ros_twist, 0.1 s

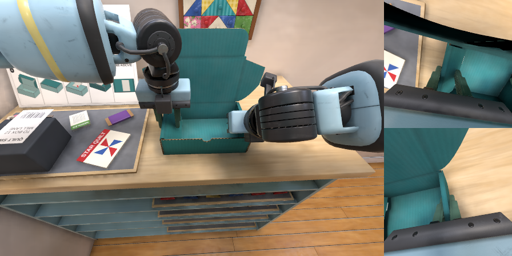R 535 -156 878, 68 -2 -74, -1 -100 1, 9. L 529 42 899, 7 1 -100, 0 -100 -1, 33. Base. Head -3 46. Camera 232 -4 1181, 70 -4 -72, -5 -100 0

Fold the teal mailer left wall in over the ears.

right_twist: {linear: {x: -0.004, y: 0.001, z: -0.001}, angular: {x: 0.00, y: 0.00, z: 0.00}}
right_gripper: {position: 0.000}
left_twist: {linear: {x: 0.005, y: -0.002, z: 0.000}, angular: {x: 0.00, y: -0.05, z: 0.00}}
left_gripper: {position: 0.032}
cmd_vel: {linear: {x: 0.000, y: 0.000}, angular: {z: 0.00}}
head: {pan: 0.00, tilt: 0.00}
